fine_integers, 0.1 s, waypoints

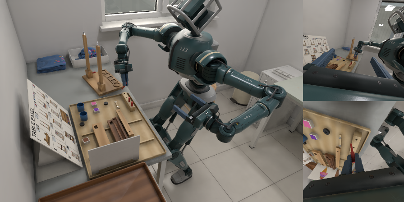R 397 -106 117, 7 48 -87, -87 -40 -29, 10. L 302 380 302, 34 -93 14, -94 -35 0, 110. Base. Camera 779 981 876, -37 -70 -61, -90 42 6
39725,-10619,11653,-22845,13644,2595,1020,30163,38016,30246,13451,-9362,15443,11000,0,0,0

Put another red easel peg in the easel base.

39652,-11033,11578,-23245,13201,2104,15,30183,37987,30249,13397,-9409,15377,11000,35,17,-3
